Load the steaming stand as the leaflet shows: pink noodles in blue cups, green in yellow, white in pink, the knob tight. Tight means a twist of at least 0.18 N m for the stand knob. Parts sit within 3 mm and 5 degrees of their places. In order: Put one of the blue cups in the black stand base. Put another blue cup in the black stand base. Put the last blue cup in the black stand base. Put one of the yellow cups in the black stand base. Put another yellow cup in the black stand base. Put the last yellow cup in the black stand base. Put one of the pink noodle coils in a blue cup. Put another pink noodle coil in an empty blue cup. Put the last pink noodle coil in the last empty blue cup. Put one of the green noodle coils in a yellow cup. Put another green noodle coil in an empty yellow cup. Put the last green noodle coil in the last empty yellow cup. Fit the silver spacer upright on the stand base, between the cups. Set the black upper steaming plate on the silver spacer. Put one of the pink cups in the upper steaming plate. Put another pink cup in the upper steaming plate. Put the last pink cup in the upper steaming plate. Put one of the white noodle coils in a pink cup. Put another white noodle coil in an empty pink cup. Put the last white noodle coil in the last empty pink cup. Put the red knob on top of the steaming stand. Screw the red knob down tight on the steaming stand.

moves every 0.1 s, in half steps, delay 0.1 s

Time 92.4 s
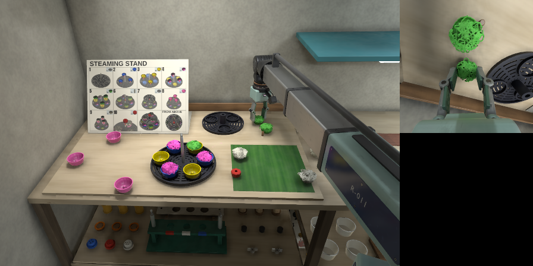C533 R557654512499600500406499465040e559596487

R500498498
R497488496
R491476493
R471462480
R446454464
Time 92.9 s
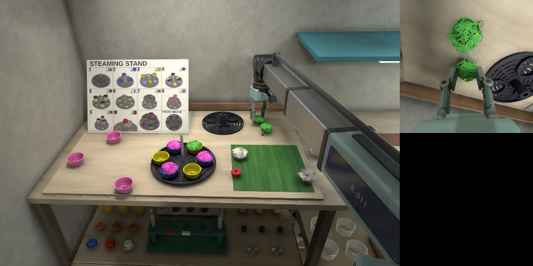C533 R556652512499600500406499465040e559594487

R414454441
R391458424
R376464416500502500500
R373470412
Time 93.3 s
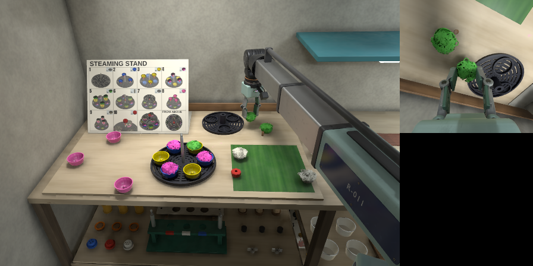C533 R544645503499600500406499465040e548588478

R373476412
R373478412
R371482415498502500500
R369486415
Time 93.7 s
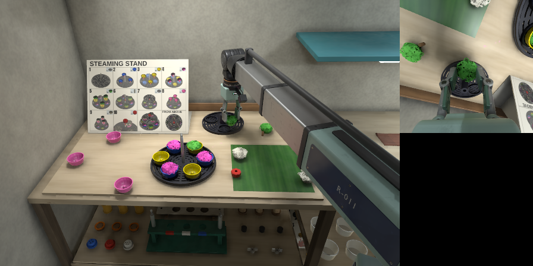C533 R523640488499600500406500466040e529584464

R367488415
R367488415
R369488411
R370492409
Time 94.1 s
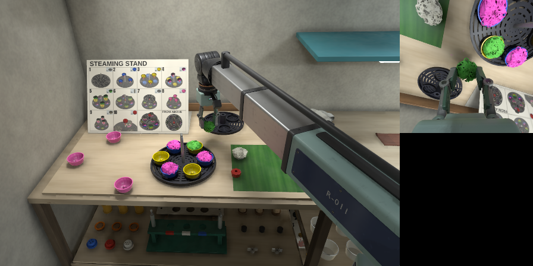C533 R500638474500600500406500467040e510582451

R370498409500502500500
R373504412
R380514419
R391522426
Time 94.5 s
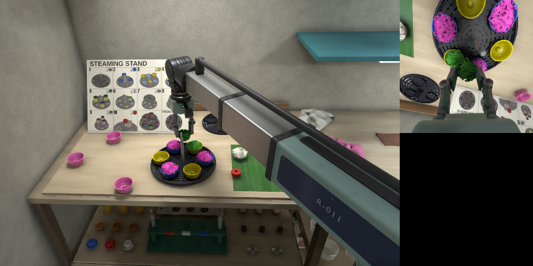C533 R478637458500600500405500467040e491581437

R416532442
R439540459498502502500
R466538479
R483532493
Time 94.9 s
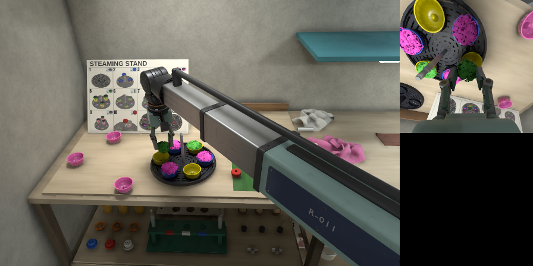C533 R463642448500600500405500468040e477585427

R494520499
hold
hold
hold
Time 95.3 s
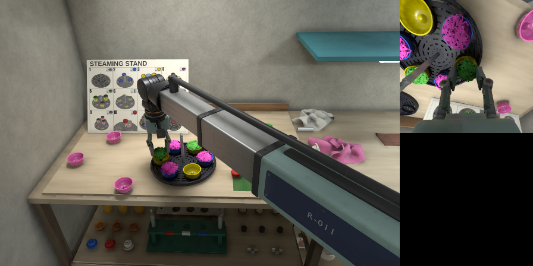C533 R461646447499600499405499468040e475589427

hold
R502504500
R502506502
R500510502
R500510502
R500510500
